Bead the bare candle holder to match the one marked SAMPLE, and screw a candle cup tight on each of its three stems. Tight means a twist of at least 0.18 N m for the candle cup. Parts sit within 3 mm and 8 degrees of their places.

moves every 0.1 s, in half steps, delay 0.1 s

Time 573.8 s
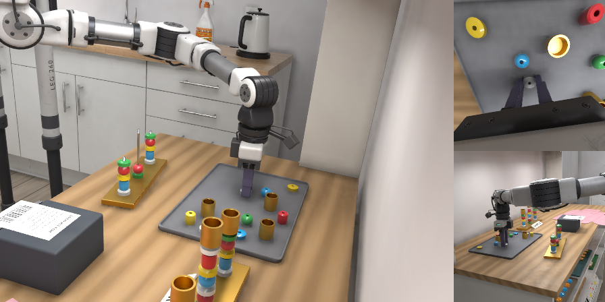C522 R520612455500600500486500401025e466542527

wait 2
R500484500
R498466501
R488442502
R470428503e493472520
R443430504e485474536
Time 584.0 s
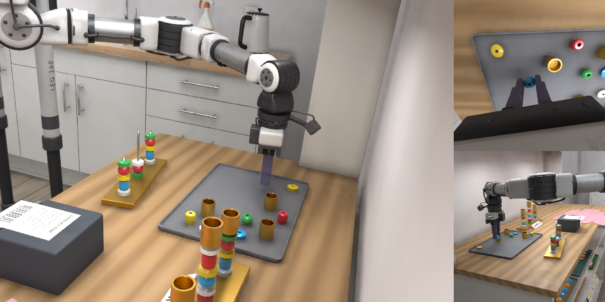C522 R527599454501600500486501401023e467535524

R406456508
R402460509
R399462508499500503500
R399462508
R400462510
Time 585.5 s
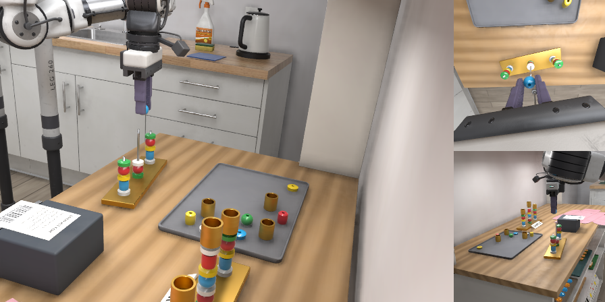C522 R459570461500600500486500401023e450519550

hold
hold
R500500500
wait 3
R500516500
R500534500
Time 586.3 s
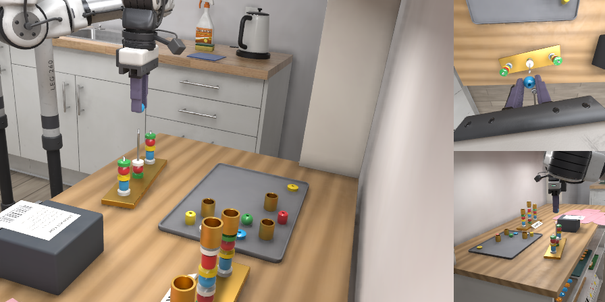C522 R458570460500600500486500401023e450519550

R500542500
R500540500
R500534500
R500530500
R500542500
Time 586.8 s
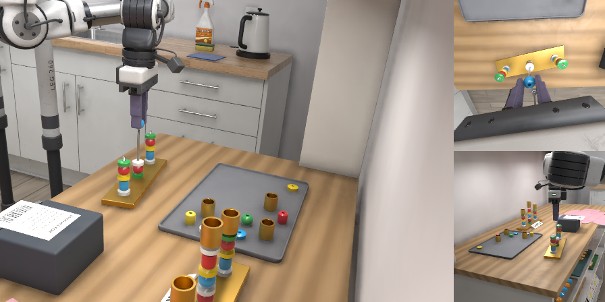C522 R458581460500600500486500401023e451524551

R500558500
R499564498e504538500
R499560498e504540503
R500546500e502528499
R500528500499502498500
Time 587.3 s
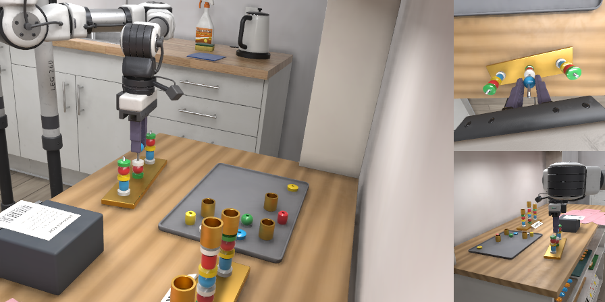C522 R458595460500600500486500401023e452533551

R500514500
hold
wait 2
R500500500500500500514
R500500500500500500510
hold
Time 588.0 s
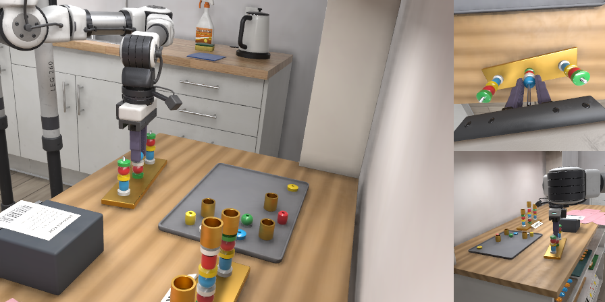C522 R458598460500600500485500401023e452533551

hold
hold
hold
R500492500
R500476500
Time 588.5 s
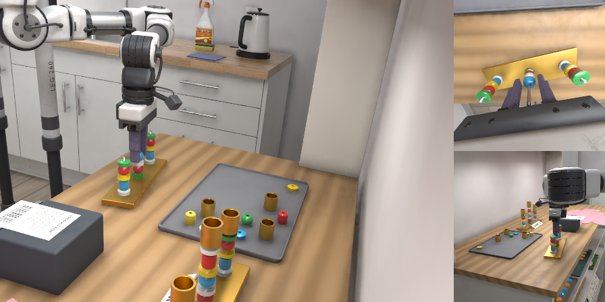C522 R458598460500600500485500401033e452533551

R500452500
R500426500
R504416500
R514424501
R540448503501500502505
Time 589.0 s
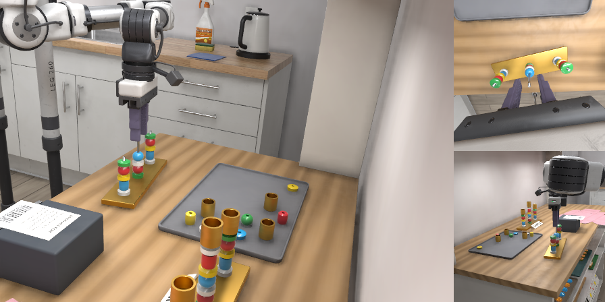C522 R459581460501600500485500401033e451524551

R573478503
R594504505
R604522506500498500496
R606530505
R606534505
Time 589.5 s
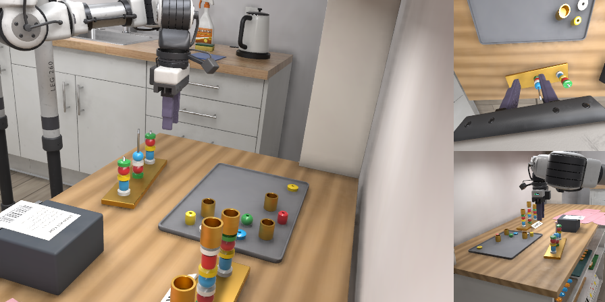C522 R481579462499600500485500401038e454526547

R606536505499500498507
R606536505
R606536505
R606536505
R606536505
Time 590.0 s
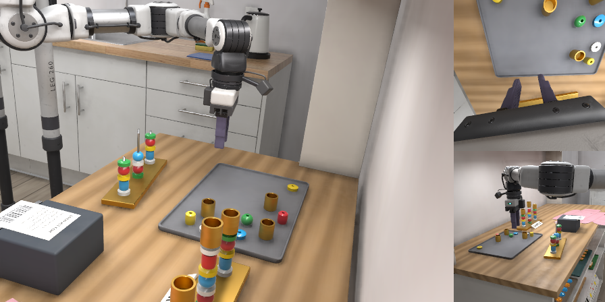C522 R509589463499600499486499401035e461531538

R606536505
R604536506
R601536506
R594530505
R580526504
